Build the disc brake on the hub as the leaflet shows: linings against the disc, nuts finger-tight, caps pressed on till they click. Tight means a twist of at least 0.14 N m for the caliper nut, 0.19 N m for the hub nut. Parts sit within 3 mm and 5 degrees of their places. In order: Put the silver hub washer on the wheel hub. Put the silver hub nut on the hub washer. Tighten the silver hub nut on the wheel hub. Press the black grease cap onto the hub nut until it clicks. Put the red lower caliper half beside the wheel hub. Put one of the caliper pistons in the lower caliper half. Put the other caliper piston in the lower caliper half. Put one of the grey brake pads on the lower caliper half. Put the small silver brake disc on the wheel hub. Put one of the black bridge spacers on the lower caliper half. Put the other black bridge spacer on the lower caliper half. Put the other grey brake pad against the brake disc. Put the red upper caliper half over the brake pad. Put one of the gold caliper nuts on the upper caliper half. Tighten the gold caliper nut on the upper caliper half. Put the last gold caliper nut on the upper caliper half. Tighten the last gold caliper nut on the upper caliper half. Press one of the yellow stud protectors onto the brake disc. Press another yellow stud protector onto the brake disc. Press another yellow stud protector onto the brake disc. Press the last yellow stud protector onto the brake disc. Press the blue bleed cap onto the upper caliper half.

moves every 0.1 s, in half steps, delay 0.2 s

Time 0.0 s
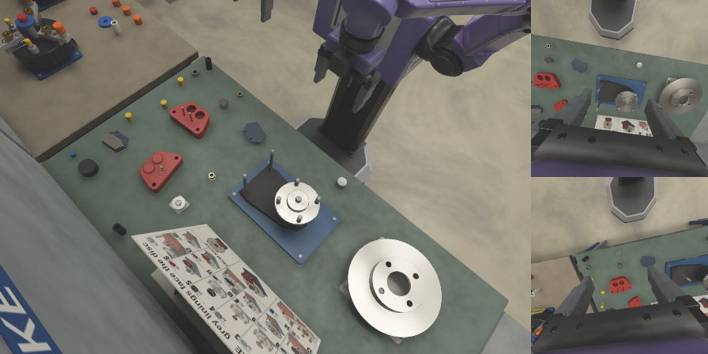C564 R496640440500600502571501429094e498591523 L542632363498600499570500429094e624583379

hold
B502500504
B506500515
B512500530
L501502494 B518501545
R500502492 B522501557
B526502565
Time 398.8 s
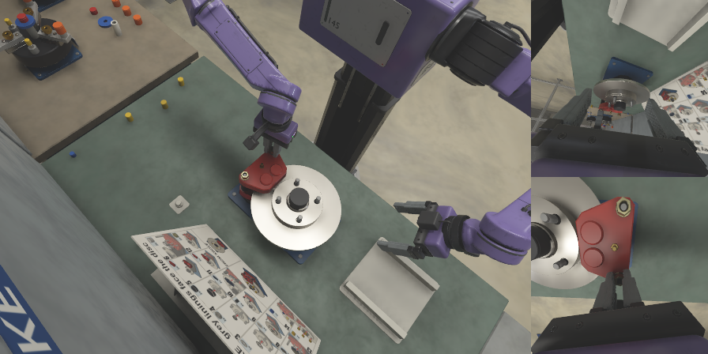C564 R510686360500600498423502564016e462603422 L575674306443575533449499414094e672630341

R504500499500622500500e515464489
R504500499500622500500e517464489
R504500499500622500500e517462489
R504500499500622500500e519462488
R504500499500622500500e521460488
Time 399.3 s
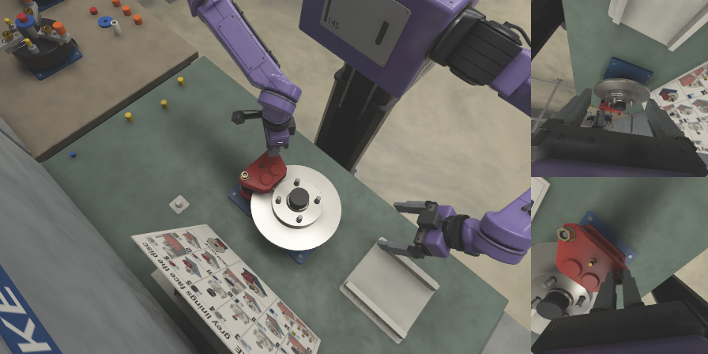C564 R510686361498600498500501600016e465595420 L575674306443575533449499414094e672630341

R505500497500622498500e524460487
R505500497500622498500e525460487
R505500495500622500500e528460486
R505500495500622500500e530460486
R505500495498622500500e532460487
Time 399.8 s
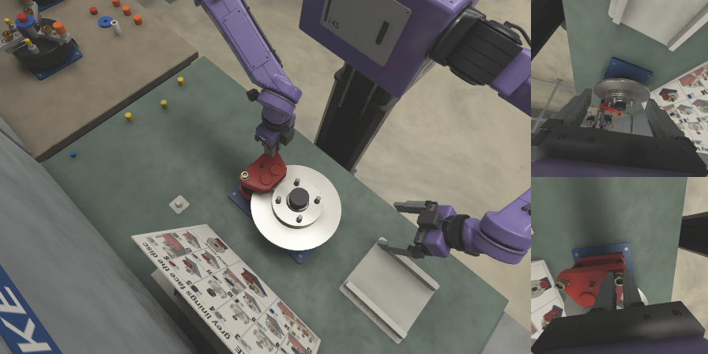C564 R510686362498600500576501565016e469587418 L575674306443575533449499414094e672630341

R505500495498624500500e536458488
R505500495498624500500e538458486
R505500495498622500500e542458487
R505500495498622500500e546458486
R503500495498622500500e550458487
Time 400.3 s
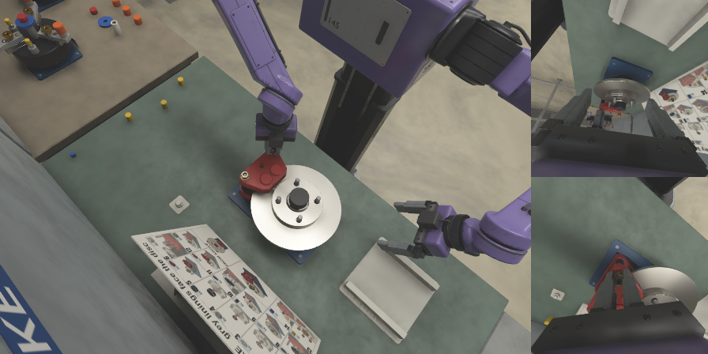C564 R512686362499600502598502483016e476579415 L575674306443575533449499414094e672630341

R503500495498622500500e553460485
R503500495498622500500e555462486
R503500495498622500500e557464486
R503500497498622500500e558466487
R503500497500622500500e560470487
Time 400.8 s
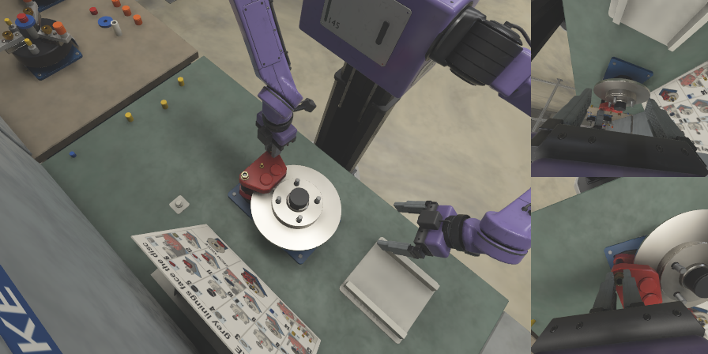C564 R513686362500600502550502414016e487571412 L575674306443575533449499414094e672630341

R503500497500622500500e562472488
R500500498500620500500e560476489
R502500498500604500500e554482490
R502500498500582502500e541488493
R502500498500550502500e526492496
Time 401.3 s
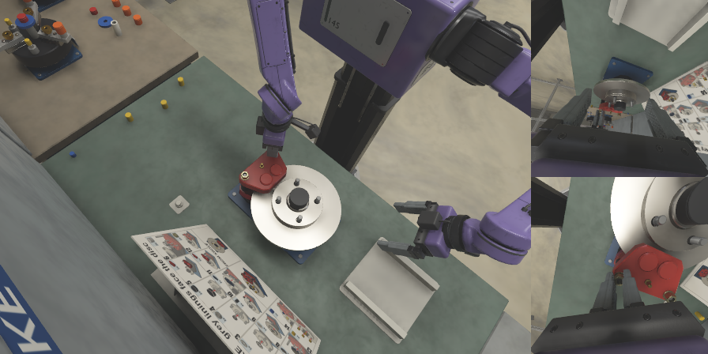C564 R513686360502600501468502405016e499565410 L575674306443575533449499414094e672630341

Re513496497
hold
hold
hold
R502500498498500500515
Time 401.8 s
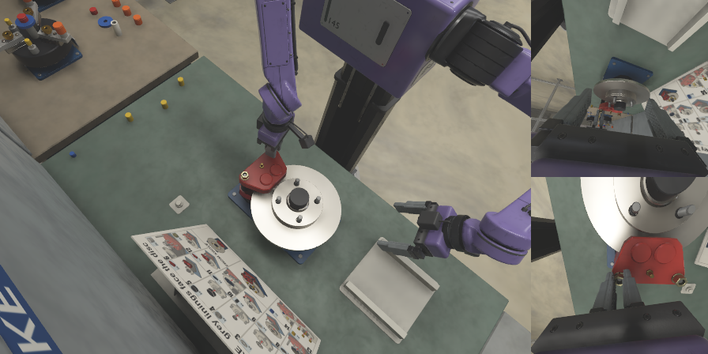C564 R513686360502600501449501414016e502564409 L575674306443575533449499414094e672630341

R502500498498500500513
hold
hold
R498500500500498500500
R498500500500480500500
R498500500500456500500
